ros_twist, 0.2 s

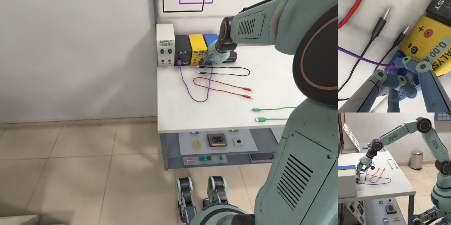R 635 -43 37, 55 -7 -83, 84 1 55, 16, tips 0 28 100, 11 2 144, -9 1 143. Base. Camera 74 205 451, 55 -4 -84, -7 -100 0

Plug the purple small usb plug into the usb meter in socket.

twist: {linear: {x: 0.002, y: 0.000, z: 0.003}, angular: {x: 0.00, y: 0.00, z: 0.00}}
gripper: {position: 0.002}
thumb: {thumb_x: 0.000, thumb_y: 0.000, thumb_z: 0.000}
index: {index_x: 0.000, index_y: 0.000, index_z: 0.000}
middle: {middle_x: 0.000, middle_y: 0.000, middle_z: 0.000}
cmd_vel: {linear: {x: 0.000, y: 0.000}, angular: {z: 0.00}}
